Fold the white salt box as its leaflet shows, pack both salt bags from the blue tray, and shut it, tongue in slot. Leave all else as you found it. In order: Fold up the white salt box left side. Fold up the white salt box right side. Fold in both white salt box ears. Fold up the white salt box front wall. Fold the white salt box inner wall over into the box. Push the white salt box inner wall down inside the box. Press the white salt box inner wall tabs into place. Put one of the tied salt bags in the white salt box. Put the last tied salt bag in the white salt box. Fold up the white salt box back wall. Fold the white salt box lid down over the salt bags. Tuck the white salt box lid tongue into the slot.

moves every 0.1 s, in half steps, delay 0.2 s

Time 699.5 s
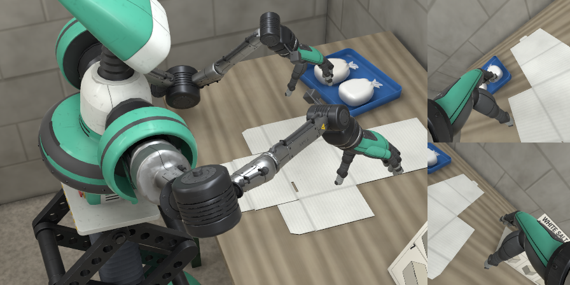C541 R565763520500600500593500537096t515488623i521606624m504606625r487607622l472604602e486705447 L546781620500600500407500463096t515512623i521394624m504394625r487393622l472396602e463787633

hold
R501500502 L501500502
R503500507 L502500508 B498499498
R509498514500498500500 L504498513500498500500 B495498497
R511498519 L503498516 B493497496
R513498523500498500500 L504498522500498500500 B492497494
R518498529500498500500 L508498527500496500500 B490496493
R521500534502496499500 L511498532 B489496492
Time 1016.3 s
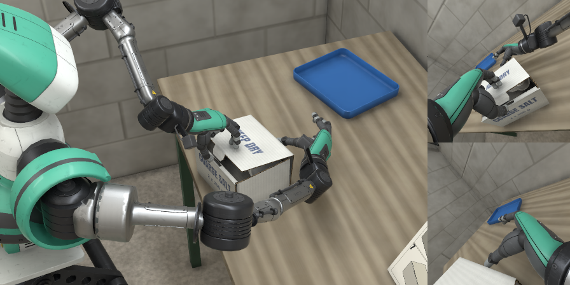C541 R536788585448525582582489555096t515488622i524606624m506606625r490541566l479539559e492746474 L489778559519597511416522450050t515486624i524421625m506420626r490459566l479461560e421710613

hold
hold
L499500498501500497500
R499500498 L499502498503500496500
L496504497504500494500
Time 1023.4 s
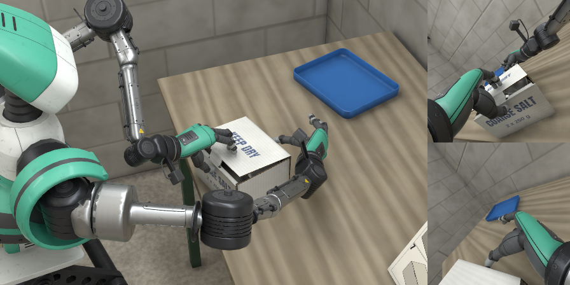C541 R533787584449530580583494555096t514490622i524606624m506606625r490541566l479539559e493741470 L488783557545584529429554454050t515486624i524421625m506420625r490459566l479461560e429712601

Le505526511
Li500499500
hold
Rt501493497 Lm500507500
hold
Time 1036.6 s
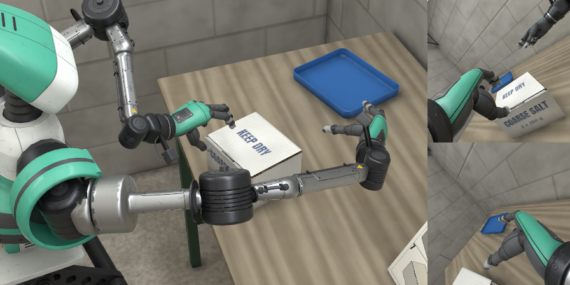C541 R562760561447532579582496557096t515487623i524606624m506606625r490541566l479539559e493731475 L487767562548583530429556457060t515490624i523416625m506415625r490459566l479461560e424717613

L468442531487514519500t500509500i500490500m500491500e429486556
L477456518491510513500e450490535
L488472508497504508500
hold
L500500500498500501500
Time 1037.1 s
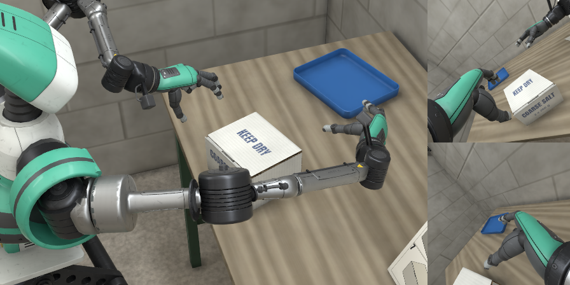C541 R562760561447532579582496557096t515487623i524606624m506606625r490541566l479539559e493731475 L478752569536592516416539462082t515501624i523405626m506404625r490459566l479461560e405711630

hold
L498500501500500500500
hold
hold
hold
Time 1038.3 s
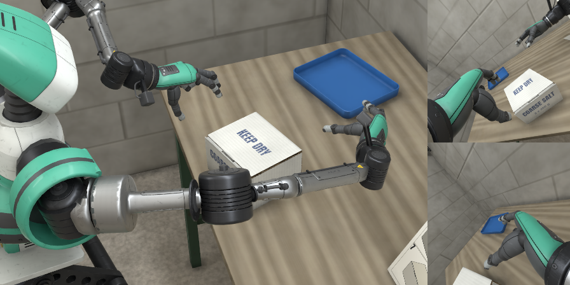C541 R562760561447532579582496557096t515487623i524606624m506606625r490541566l479539559e493731475 L477751569535593515416538462083t515502624i523404625m506404625r490459566l479461560e404710630

done
